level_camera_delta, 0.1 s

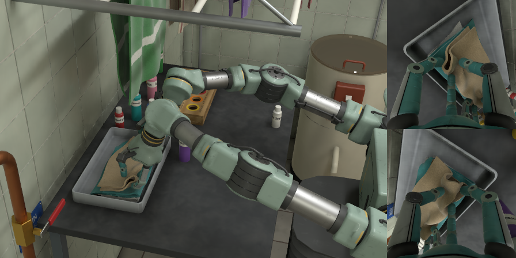R -100 969 1298, -34 93 8, 91 36 -22, 37, tips 0 -24 147, 24 14 147, -24 14 147. L -139 968 1144, -35 93 8, -91 -36 22, 35, tips 0 25 147, 21 -12 147, -24 -14 147. Base. Camera 1027, 2 57 82, 100 -3 0

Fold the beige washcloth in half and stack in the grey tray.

R509476498501500507498t500501500i498499500m502498500 L510477497503500506499t500500500i500500500m502501500 B500500500
